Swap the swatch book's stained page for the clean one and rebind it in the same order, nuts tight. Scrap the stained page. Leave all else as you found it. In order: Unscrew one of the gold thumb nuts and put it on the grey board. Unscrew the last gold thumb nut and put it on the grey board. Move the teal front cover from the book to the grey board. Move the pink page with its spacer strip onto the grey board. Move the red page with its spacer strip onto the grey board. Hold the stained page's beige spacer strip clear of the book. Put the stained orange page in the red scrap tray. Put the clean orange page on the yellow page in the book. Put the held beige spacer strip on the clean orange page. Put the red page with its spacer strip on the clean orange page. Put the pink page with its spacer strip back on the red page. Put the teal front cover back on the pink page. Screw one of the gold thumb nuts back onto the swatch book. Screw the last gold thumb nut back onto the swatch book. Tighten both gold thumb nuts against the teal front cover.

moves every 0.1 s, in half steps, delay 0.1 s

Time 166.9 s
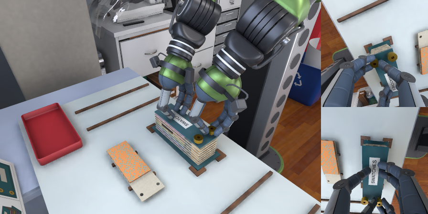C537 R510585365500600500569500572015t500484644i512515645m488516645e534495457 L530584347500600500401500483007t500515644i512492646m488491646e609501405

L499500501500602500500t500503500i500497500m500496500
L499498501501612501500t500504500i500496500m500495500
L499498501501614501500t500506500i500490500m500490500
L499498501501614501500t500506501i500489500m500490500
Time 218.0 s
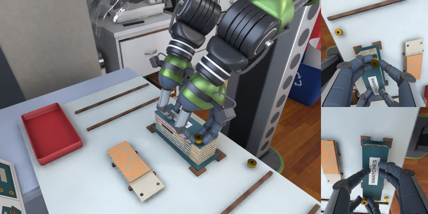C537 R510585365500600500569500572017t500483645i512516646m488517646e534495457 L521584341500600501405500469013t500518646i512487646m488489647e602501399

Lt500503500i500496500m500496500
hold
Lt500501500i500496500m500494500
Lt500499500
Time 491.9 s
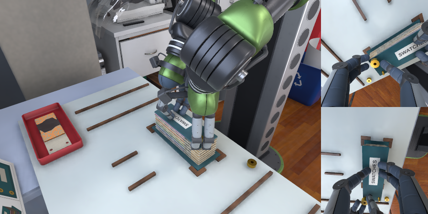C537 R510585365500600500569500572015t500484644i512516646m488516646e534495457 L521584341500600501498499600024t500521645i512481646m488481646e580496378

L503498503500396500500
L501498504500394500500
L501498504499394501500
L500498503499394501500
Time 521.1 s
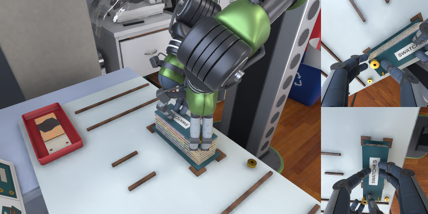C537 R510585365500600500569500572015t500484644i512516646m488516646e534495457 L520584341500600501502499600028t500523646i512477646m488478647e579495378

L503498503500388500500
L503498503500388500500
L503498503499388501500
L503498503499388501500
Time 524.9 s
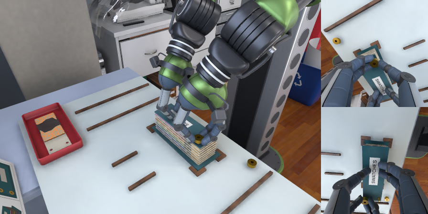C537 R510585365500600500569500572015t500483644i512516646m488516646e534495457 L521584341499600500401499490009t500516644i512489646m488489646e600501398

L501498501500526500500
L501498501500536500500
L501498501500538500500
L501498501500538500500
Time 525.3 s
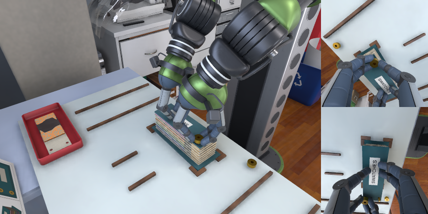C537 R510585365500600500569500572015t500484644i512516646m488516646e534495457 L521584341499600500400500505009t500516644i512489646m488489646e599501397

L501498501500538500500t500485494i500512495m500513494
L501498501500538500500t500483492i500513494m500515493
L501498501500536500500t500482492i500514494
L501498501500536500500t500481491i500515493m500516493
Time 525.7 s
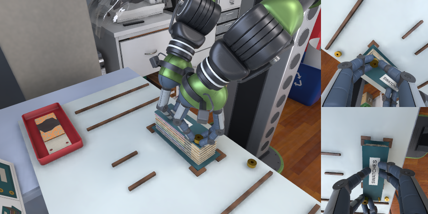C537 R510585365500600500569500572015t500484644i512516646m488516646e534495457 L521584341499600500404500528009t500516644i512490646m488490646e597501394

L501498501500536500500t500480490i500515493
L501498501500538500500m500517492
L501498501500538500500
L501498501500538500500
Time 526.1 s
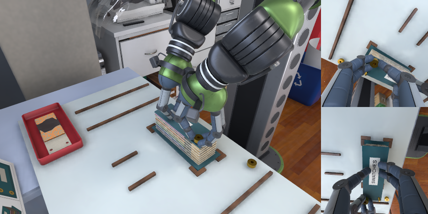C537 R510585365500600500569500572015t500483644i512516646m488516646e534495457 L521585341499600499413500549008t500515644i512490646m488490646e595500392

L501498501500538500500
L501498501501538499500
L501498501501538499500
L501498501500536500500
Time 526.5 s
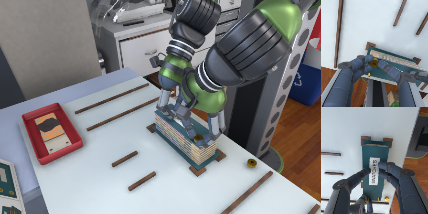C537 R510585365500600500569500572015t500483644i512516646m488516646e534495457 L521585341499600500427500568008t500515644i512490646m488490646e592500389

L501496501500536500500
L501496501500536500500
L501498501500538500500
L501498501500538500500
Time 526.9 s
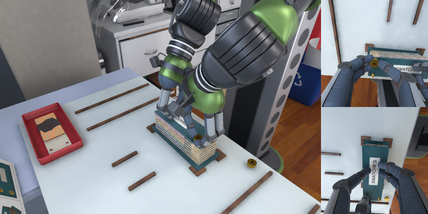C537 R510585365500600500569500572015t500484644i512516646m488516646e534495457 L521585341499600500444500583008t500515644i512490646m488490646e589499385

L501496501500538500500
L501496501501538499500
L501498501501538499500
L501498501500538500500
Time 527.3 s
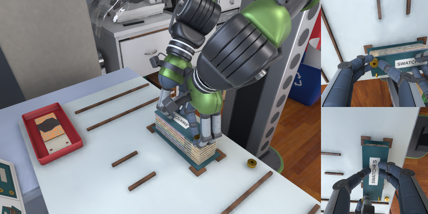C537 R510585365500600500569500572015t500483644i512516646m488516646e534495457 L521585341500600500465500594008t500515644i512490646m488490646e586498383

L501496501500536500500
L501496501500536500500
L501498501501536499500
L501498501500538500500
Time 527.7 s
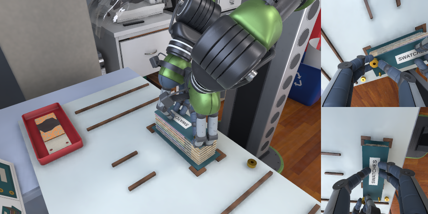C537 R510585365500600500569500572015t500484644i512516646m488516646e534495457 L521585341499600500487500599008t500515644i512490646m488490646e582497380

L501496501500536500500
L501496501500524500500
hold
hold
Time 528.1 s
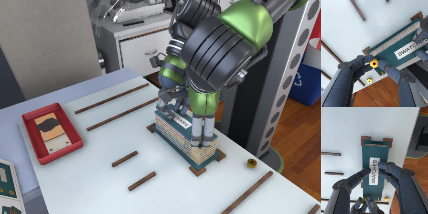C537 R510585365500600500569500572015t500484644i512516646m488516646e534495457 L521585341500600500506500600008t500515644i512490646m488490646e580496378

hold
Lt500486494i500512495m500513494
Lt500495498i500504498m500505498
Lt500501500i500499500m500499500
Lt500502500i500498500m500498500
L500498503t500503500i500497500m500497500
Lt500503500i500496500m500496500
L500498503500502500500t500505500i500491500m500491500
Lt500503500m500491500
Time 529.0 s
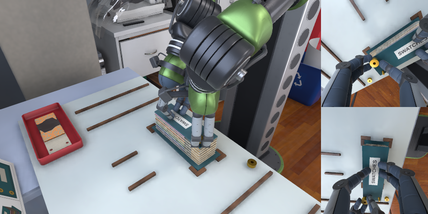C537 R510585365500600500569500572015t500483644i512516646m488516646e534495457 L521584341500600501506500600016t500519644i512486646m488486646e579495378

Lt500501501m500494501
Lt500500501
hold
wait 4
L501500501500460500500
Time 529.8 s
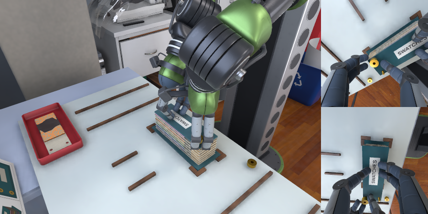C537 R510585365500600500569500572015t500483644i512516646m488516646e534495457 L521584341500600501507499600027t500522645i512478646m488478647e579495378

L500500500500422500500
L501500501500394500500
L501498501500388500500
L501498501499388501500
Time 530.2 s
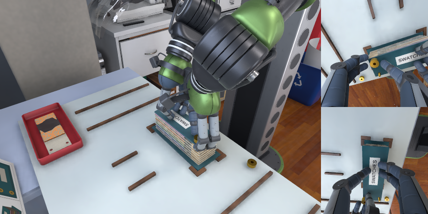C537 R510585365500600500569500572015t500483644i512516646m488516646e534495457 L521584341500600500470500595027t500522645i512478646m488478647e584497381

L501498501499388501500
L500500503499388501500
L500500503499386501500
L500500503499388501500
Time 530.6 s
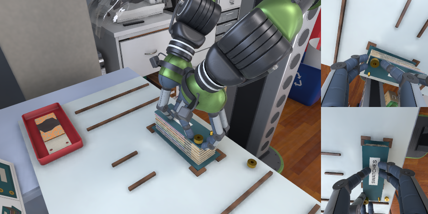C537 R510585365500600500569500572015t500483644i512516646m488516646e534495457 L521584341500600500416500554027t500522645i512478646m488478647e593500390

L501498501499394501500
L499498501497426503500
hold
hold
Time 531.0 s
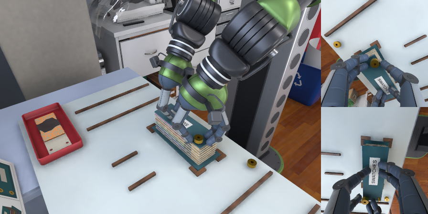C537 R510585365500600500569501572015t500483644i512516646m488516646e534495457 L522584341500600500400500494027t500522645i512478646m488478647e600501397

hold
L501500501500500500500
Lt500496500i500503500m500505499
Lt500495500i500504500m500506499
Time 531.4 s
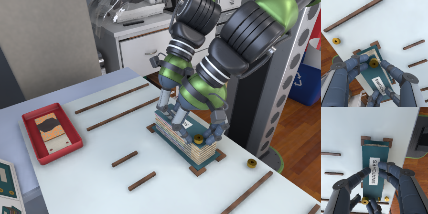C537 R510585365500600500569500572015t500483644i512516646m488516646e534495457 L521584341499600500401499489027t500522645i512478646m488478647e600501398

Lt500495500m500506500
Lt500495500i500504500m500505500
Lt500495500i500504500m500504500
Lt500501500i500504501m500505500
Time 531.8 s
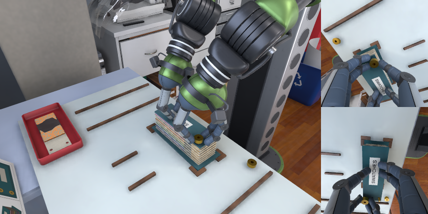C537 R510585365500600500569500572015t500483644i512516646m488516646e534495457 L521584341499600500401499489016t500517646i512483646m488485647e600501397

Lt500501500i500504501m500505500
Li500505500m500500499
Li500506500m500499500
Li500506500
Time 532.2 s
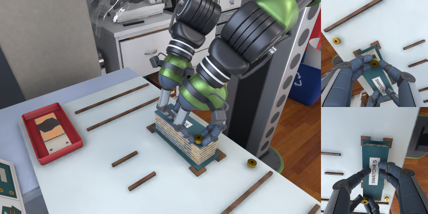C537 R510585365500600500569500572015t500483644i512516646m488516646e534495457 L521584341499600500401499489013t500518646i512488647m488486647e600501398

Lt500498499i500501499m500501499
Lt500491497i500506497m500507498
Lt500485494i500510495m500511496
Lt500483492i500513494m500513495
Lt500483492i500513494
Li500513494m500513495
Lt500484493
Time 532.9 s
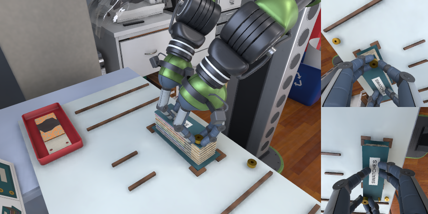C537 R510585365500600500569500572015t500483644i512516646m488516646e534495457 L521585341500600500401500490008t500515645i512490646m488488646e600501397

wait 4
L501496501500510500500
L501496501500520500500
L501498501500526500500t500483492i500514493m500514494
L501498501500528500500t500484493i500513494m500513495
L501498501500528500500
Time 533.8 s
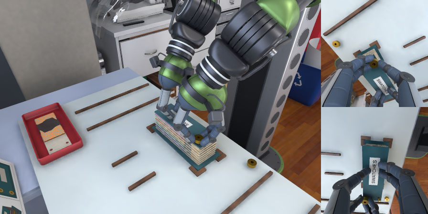C537 R510585365500600500569500572015t500483644i512516646m488516646e534495457 L521585341500600500400500499008t500515645i512490646m488488646e599501397

L501496501500528500500t500483492i500514494m500514494
L501496501500528500500t500480491i500516493m500515493
L501496501500528500500t500478489i500518492m500517492
L501498501500528500500t500477489i500518491m500518492
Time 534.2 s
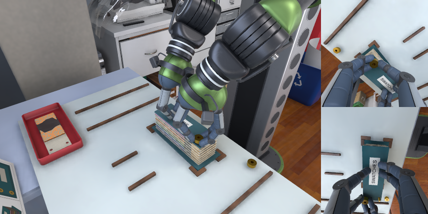C537 R510585365500600500569500572015t500483644i512516646m488516646e534495457 L521585341500600500401500516008t500515645i512490646m488488646e598501395

L501498501500528500500
L501496501500528500500
L501496501500528500500
L501498501500528500500
